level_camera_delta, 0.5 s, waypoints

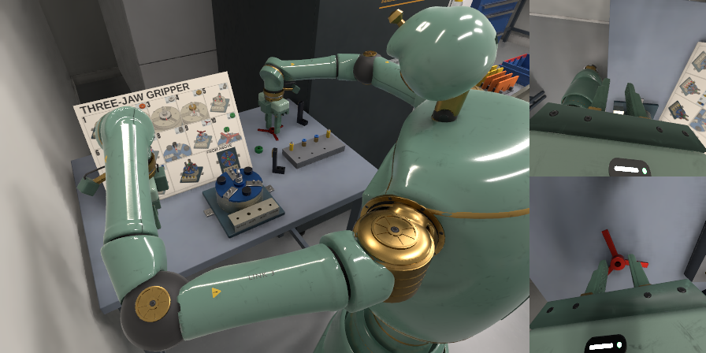R 29 664 1009, 0 100 0, 63 0 -77, 37. L -229 516 450, 0 100 -1, -37 1 93, 28. Base. Camera 685, 0 67 75, 100 0 0

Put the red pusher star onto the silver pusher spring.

R500500500500499500463 L500500500500500501500 B500500501
